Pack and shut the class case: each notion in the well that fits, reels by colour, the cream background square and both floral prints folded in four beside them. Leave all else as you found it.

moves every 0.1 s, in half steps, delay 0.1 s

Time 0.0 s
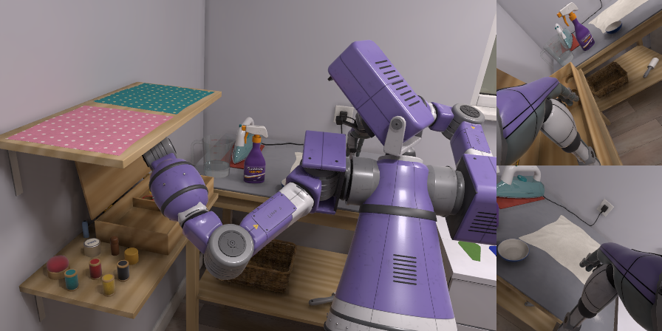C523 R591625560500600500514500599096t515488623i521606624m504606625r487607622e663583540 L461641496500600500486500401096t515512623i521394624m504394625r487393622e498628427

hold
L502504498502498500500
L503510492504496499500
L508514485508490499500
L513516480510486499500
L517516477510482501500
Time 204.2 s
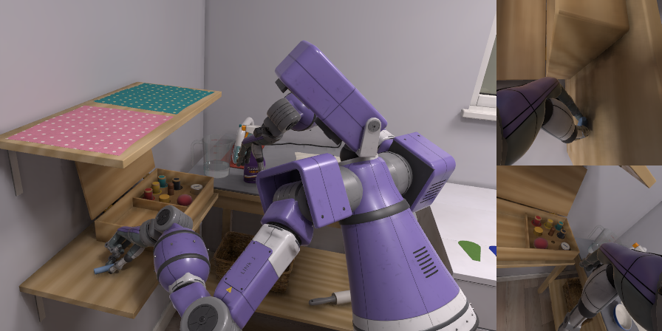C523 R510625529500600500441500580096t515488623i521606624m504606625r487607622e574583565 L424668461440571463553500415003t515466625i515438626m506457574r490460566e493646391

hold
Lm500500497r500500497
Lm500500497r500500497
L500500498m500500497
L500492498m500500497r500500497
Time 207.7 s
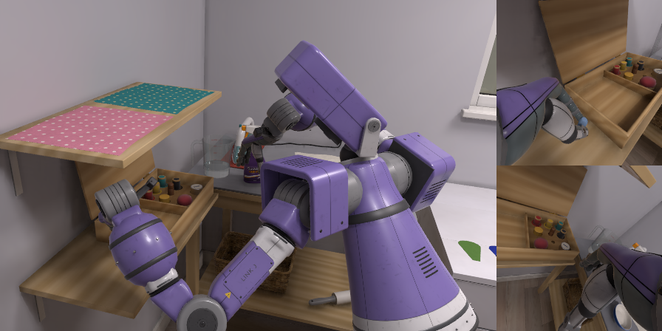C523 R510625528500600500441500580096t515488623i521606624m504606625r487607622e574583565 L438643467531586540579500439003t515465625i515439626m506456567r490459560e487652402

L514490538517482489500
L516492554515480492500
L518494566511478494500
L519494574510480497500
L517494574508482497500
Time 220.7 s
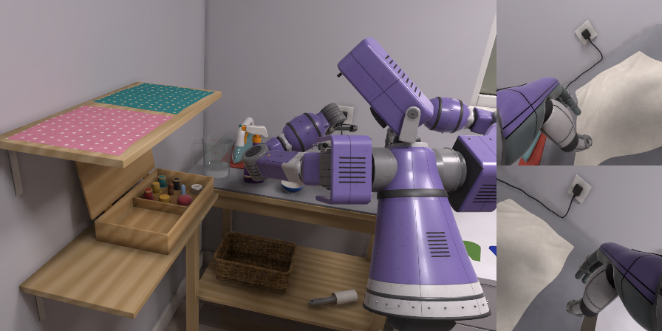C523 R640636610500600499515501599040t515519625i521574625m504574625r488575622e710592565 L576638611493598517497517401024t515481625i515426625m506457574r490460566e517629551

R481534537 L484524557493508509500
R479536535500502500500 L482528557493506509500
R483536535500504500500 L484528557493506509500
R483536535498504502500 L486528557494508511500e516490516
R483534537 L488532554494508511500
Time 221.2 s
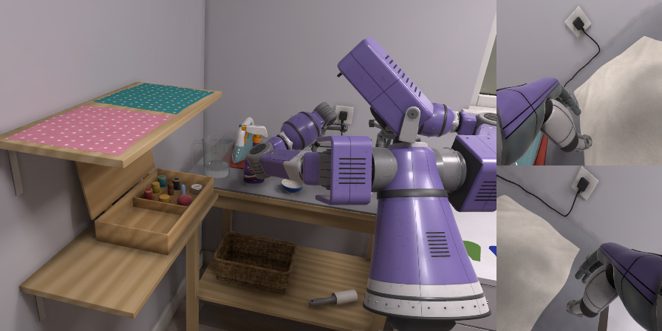C523 R636645620500600498518501598040t515519625i521574625m504574625r488575622e703596571 L571644627485598511489509401024t515481625i515426625m506457574r490460566e520628555

R485536537500504500500 L486536553492506511500
R485538533500504500500 L487540550491506509500
R484542531498504500500 L489542548491506509500
R486544526e474512514 L492546540493504507500
R487544522500502502500e477512511 L493548535495504505500
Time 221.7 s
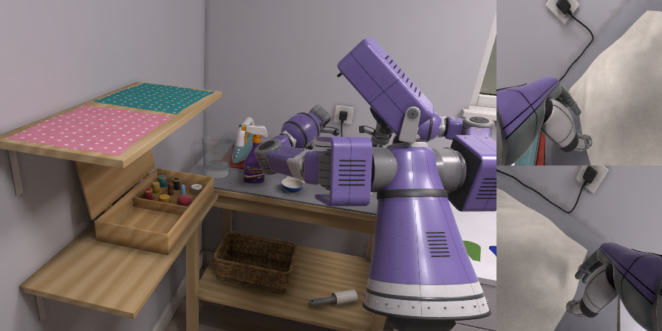C523 R631655629500600497522503598040t515519625i521574625m504574625r488575622e696601575 L568654640476597503482499402024t515481625i515426625m506457574r490460566e527626560

R492540515e489516506 L491546524
R495534509e491522505 L492538513500500502500
R497524505e496516503 L495526507
R498516500 L498518502
L500508500
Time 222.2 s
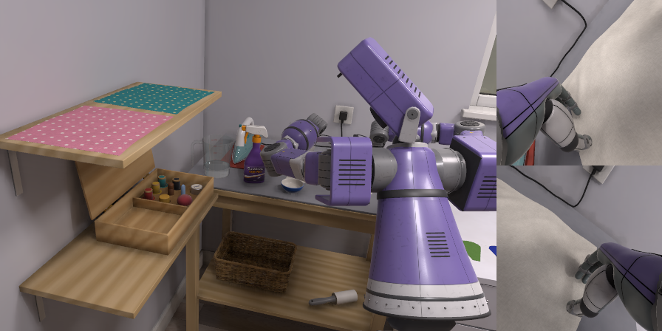C523 R629665633499600496523504597040t515519625i521574625m504574625r488575622e692605577 L565665646474596501481496402024t515481625i515426625m506457574r490460566e531629561

hold
hold
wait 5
R500502500 L498500498
R500506498 L498504498
R498506498 L498506498
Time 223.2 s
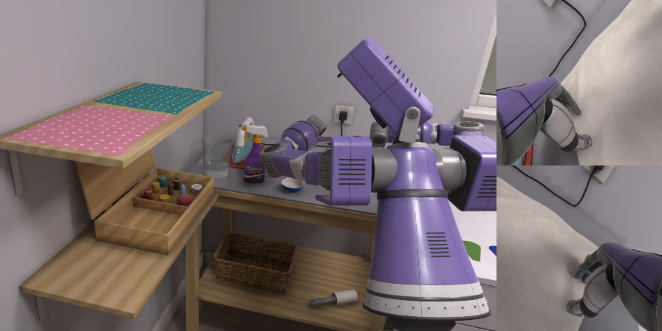C523 R629666633499600497522503597040t515519625i521574625m504574625r488575622e692605577 L565666646474596501481496402024t515481625i515426625m506457574r490460566e531630560

R498506500 L498506500
R500504500 L498504500
R500504500 L498504500
R500504500
R500506500 L498506500
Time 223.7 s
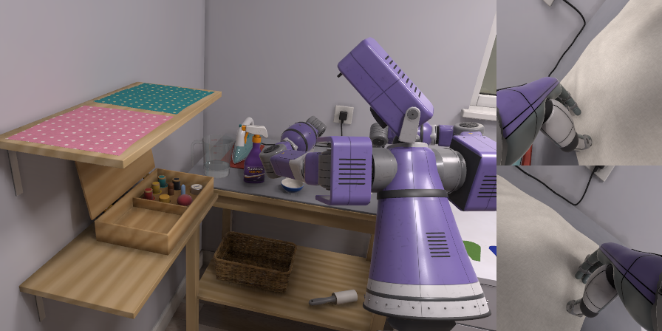C523 R629667633499600497523503597040t515519625i521574625m504574625r488575622e692606577 L565667646474596502481497402024t515481625i515426625m506457574r490460566e531630560

hold
hold
R500506498502500498500 L498506500502500500500i500500501
R500506498506500497500 L498506498506502499500
R500506498506500499500i500501501 Li500499501
Ri500500501m500500501 L498506498502500500500
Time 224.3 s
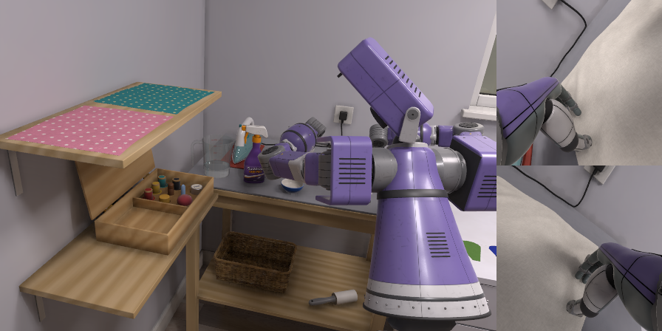C523 R629667633500600500522500597040t515520625i521574625m504574625r488575622e692606577 L565667646474596505480500402024t515481625i515426626m506457574r490460566e529631559

L500506500500500500500
Ri500499500 Li500499500
hold
Ri500500499
Rm500500499
Rt500499500 Lt501500500
hold
Rt500505500i500496500m500496500r500495500 Lt501495500i500506500
Lt500495500
Rr500495500 Lt500495500i500507500
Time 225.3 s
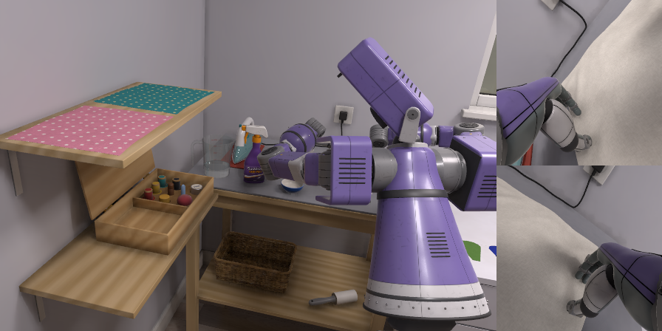C523 R629667633499600501523500597039t515520624i521574625m504573625r488574622e692606577 L565667646474596506480501402024t515480624i515426626m506457574r490460566e529632559

Rt500505500i500496501m500496501r500495500 Lt500495500i500507500
Rt500505500m500496501r500495500 Lt500495500i500508500
Ri500495500m500495500r500495500 L498508500i501509499
Rt500505500i500493500m500494500r500495500 Lt500495500i501509499
Rt500505500i500493500m500494500r500495500 Lt500495500i501509499
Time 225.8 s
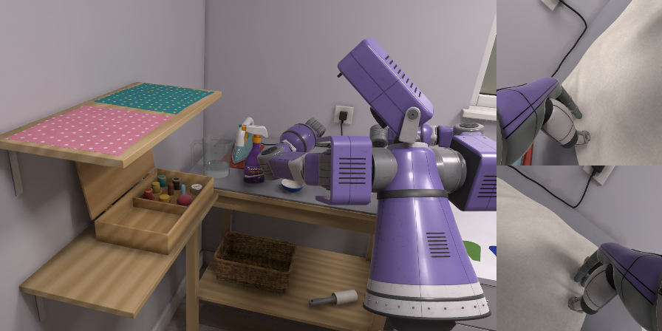C523 R629667633499600501523499597026t515526625i521567626m504567626r488566622e692606577 L565667646474596506480501402012t515473625i515434626m506457574r490460566e529632559

Rt500505500i500494500m500495500r500495500 L500506500i501507500
Rt500505500i500493500m500494500r500495500 Lt501495500i501506500
Rt500506500i500493500m500494500r500495500 Lt501495500i501507500
Rt501506500i500493500m500494500r500494500 Lt500495500i501508499
R502506500t500506499i500493499m500494499r500494500 Lt500495500
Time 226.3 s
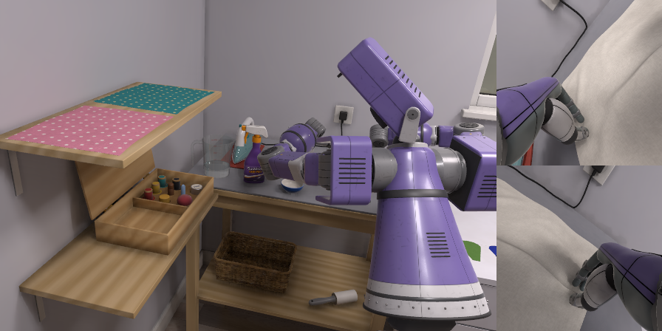C523 R629667633499600501522499597010t515532625i521557626m504558626r488558622e692606577 L565667646474596506480501402002t515466625i516443627m506457574r490460566e529632559

Rt500506500i500493499m500494500r500494500 Lt500495500
Rt500506500i500494499m500495500r500494500 Lt500495500
R500504502i500495499m500495500r500494500 Lt500495500
Rt500504499i500497499m500498499 Lt502484494i503515494m500500499r500500499
Rt501515495i499491497m500495498 Lt504472486i506529485m500500497r500500497
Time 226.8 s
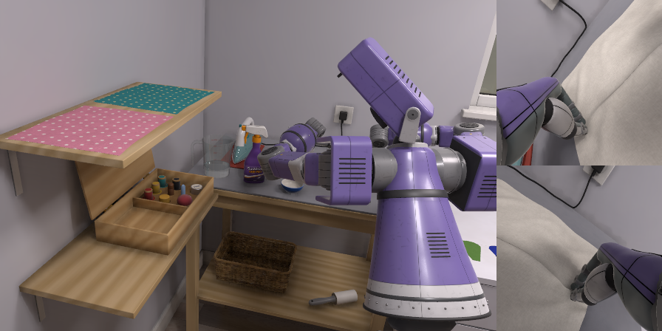C523 R629667632499600501523499597000t515537625i521550626m504550626r487549622e692606577 L565667645474596506480500402000t514461625i517449626m506457574r490460566e529632559

Rt504528488i498484493m501491495 Lt506464480i507536477
Rt506538479i497477488m501488493 Lm500500497r500500497
Rt506537480 Lt508468482m500500497r500500497
Lt510478487i504518486m500500497r500500497
Rt506535481 Lt510480489i504515489m500500497r500500497
